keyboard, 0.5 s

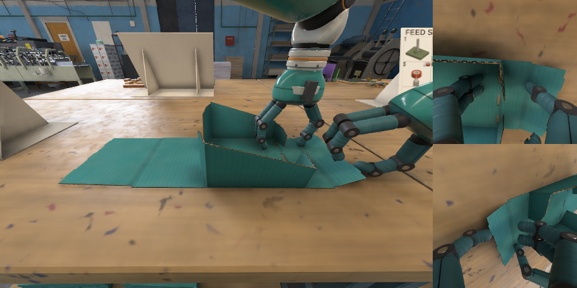R 221 159 198, -44 86 24, -87 -48 13, 38, tips 0 -29 130, 12 27 131, -12 27 130. L 151 168 283, -1 100 0, 100 1 1, 70, tips 0 43 144, 12 -44 146, -12 -44 146. Base. Head 0 32. Camera 1066, 0 53 85, 100 0 0

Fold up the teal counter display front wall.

R> a7 r13 s3 k7 q13 j7 x5 thumb 0 1 -1 L> x1 thumb 0 1 1 index 0 1 0
